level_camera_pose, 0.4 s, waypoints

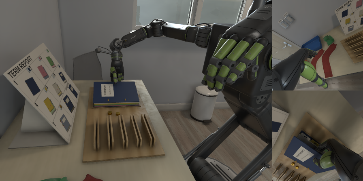R -87 398 916, 16 39 -91, -8 92 38, 8, tips 15 34 124, 24 57 125, 7 56 125, -10 43 56, -22 42 51. L 197 124 348, 0 100 0, 92 0 39, 96, tips 15 12 123, 21 -106 124, 4 -106 125, -13 -107 122, -28 -104 102. Base. Camera 466, 3 43 90, 100 -6 0
R478599479516539409492592538008t500500500i500500500m500500500r500500500l500500500 L549531337500600500592500539096t500500500i500500500m500500500r500500500l500500500 B500500500

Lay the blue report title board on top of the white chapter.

R478602482512570430487571569021t500495500i500508500m500509500r500498507l500498506
